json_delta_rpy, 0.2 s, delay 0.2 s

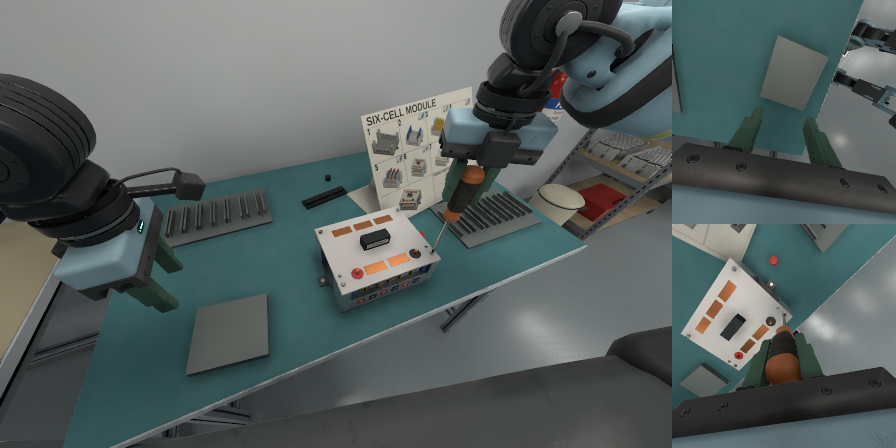R 431 -251 248, 0 -2 -100, -36 -93 2, 29. L 371 195 193, -1 0 -100, -98 -21 1, 52. Base. Head -9 47. Camera 185 -12 477, 67 -10 -73, -15 -99 0

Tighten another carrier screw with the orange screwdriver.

{"right": {"position": {"x": -0.9, "y": -0.7, "z": 0.0}, "rotation": {"roll": -0.2, "pitch": -0.3, "yaw": -24.9}, "grip": 0.00}}
